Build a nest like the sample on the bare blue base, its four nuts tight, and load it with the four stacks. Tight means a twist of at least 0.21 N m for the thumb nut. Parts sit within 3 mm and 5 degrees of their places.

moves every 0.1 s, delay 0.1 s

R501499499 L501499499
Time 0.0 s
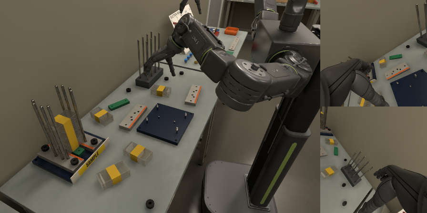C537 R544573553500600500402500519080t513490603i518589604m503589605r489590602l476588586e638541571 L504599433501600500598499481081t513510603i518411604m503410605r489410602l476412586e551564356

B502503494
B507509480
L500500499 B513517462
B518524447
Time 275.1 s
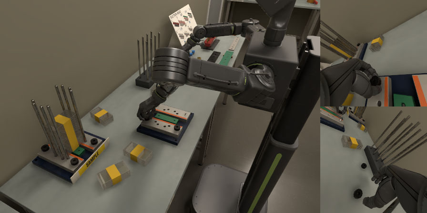C537 R539650564500600500403500475045t513511605i517569605m503569605r489569602l477571591e635600572 L490659439501600499599499511020t513477604i520444605m505444605r491465548l482466544e511569381

L501499499501548500500e520541439
L500499499501548500500e522537448
L501500499501548500500e522532459
L501500499501549500500e519526469
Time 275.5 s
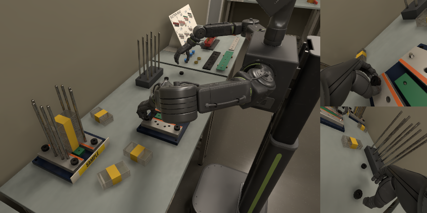C537 R539650563500600500403500475045t513511605i517569605m503569605r489569602l477571591e635600572 L490659439501600498589498455020t512477604i520444605m505444605r492464548l482465543e517583360

Re498499500 L501500499501549500500e513516481
L500500499501549500500e506511491
L500500499501549501500e500506500
L500499500501549501500
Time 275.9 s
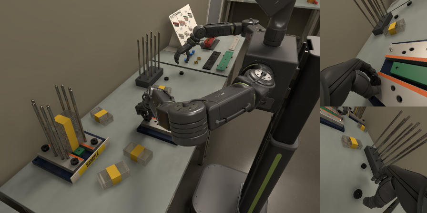C537 R539650564500600500403500475045t513511605i517569605m503569605r489569602l477571591e635600572 L489659438501600498549498413020t512477604i520444605m505443605r492464548l482465543e522589352

L501499500501549500500
L501499501501549499500
L501499500501549499500
L501499500501549500500
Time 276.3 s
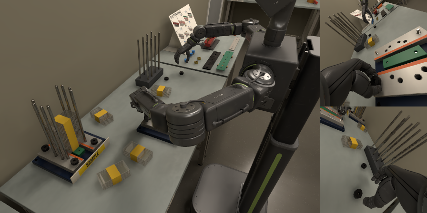C537 R539650564500600500403500475045t513511605i517569605m503569605r489569602l477571591e635601572 L489659438499600498494498400020t513477604i520444605m505444605r492464548l482465543e520592354

L501499500500549500500e480505532
L502499500500549500500e479500537
L502499500499550499500e480498540
L502499500499549499500e481497541
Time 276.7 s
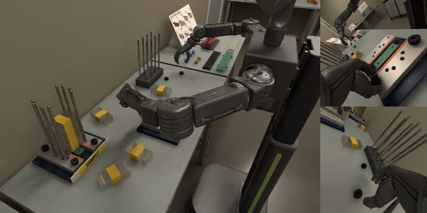C537 R539650564500600500403500475045t513511605i517569605m503569605r489569602l477571591e635600572 L488659438498600500440499420020t513476604i520444606m505444605r492464548l482465543e514594364

Re499502500 L502499500499542500500e484492539
L502499500499533500500e488487534
L502499500499521500500e493488523
Le496494514
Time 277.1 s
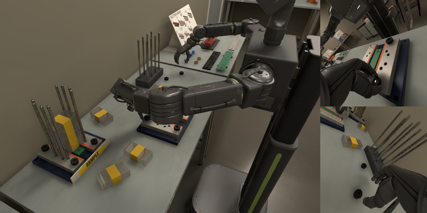C537 R539650564500600500403500475045t513511605i517569605m503569605r489569602l477571591e635600572 L488659439499600501409499459020t514477604i520444605m505444605r492464548l482465543e508592376

hold
L502499499
hold
Lt500486496i499508497m500506498
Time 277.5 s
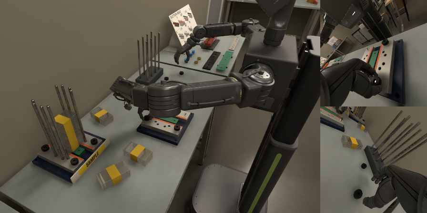C537 R539650563500600500403500475045t513511605i517569605m503569605r489569602l477571591e635600572 L488659439499600501405499467020t514477604i520444605m505444605r492464548l482465543e508590378

Lt500495499i500503499m500502499
Lt500501500i500499500m500499500
Li500498500
Lt500501500i500498500m500498500
Lt500501500i500497500m500497500
Lt500504500i500494500m500495500r500500501l500500501
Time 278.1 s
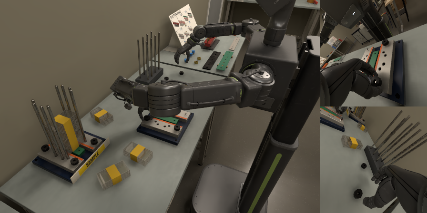C537 R539650564500600500403500475045t513511605i517569605m503569605r489569602l477571591e635600572 L489659439499600500405499468025t514480604i520442605m505443605r492464548l482465543e508590379

Lt500507499i500493500m500494500l500500502
Lt499506500i500495500r500502505l500501502
Lt499503500r500501504l500502504
Lr500501502l500501503
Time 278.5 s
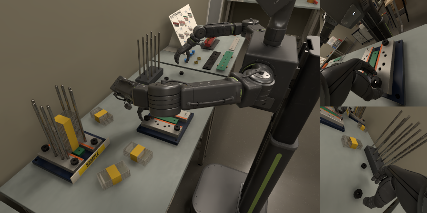C537 R539650564500600500403500475045t513511605i517569605m503569605r489569602l477571591e635600572 L489659439499600500405499468037t513485604i520436605m505437605r492465549l482465545e508590379

Lr500500502l500500503
L501499499500499500500l500500502
L501499499500491500500
L501499499500481500500r500500502l501501502
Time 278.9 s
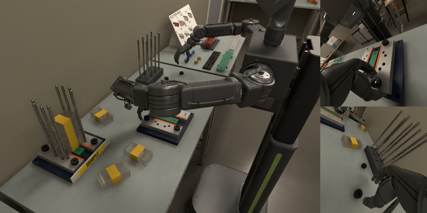C537 R539650564500600500403500475045t513511605i517569605m503569605r489569602l477571591e635600572 L489659439499600500405499467038t513486604i520435605m505436605r492466553l482467548e508590379

L501499499500466500500e509497475
L501499499500454500500e514495466
Re498499500 L501499499501446500500r500500501e519494460
L502500498501442500500
